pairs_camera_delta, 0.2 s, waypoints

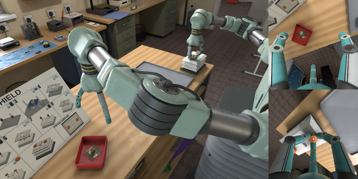R 368 -207 1111, 5 78 62, -96 -13 24, 20, tips 0 -17 146, 16 9 147, -15 9 146. L -122 56 635, 5 78 62, 54 -54 64, 142, tips 0 82 147, 71 -41 147, -71 -41 147. Base. Camera 655, -5 -78 -62

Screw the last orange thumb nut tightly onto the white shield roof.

R: position x=+0 y=+0 z=-1 rotation rx=-1.0 ry=-14.4 rz=-11.6 grip=+1 thumb thumb_x=+0 thumb_y=-1 thumb_z=+0 index index_x=+1 index_y=+1 index_z=+0 middle middle_x=-1 middle_y=+1 middle_z=+0 | L: position x=+0 y=+0 z=+0 rotation rx=+0.1 ry=+0.0 rz=-0.1 | base forward=+0 left=+0 turn_left=+0.0
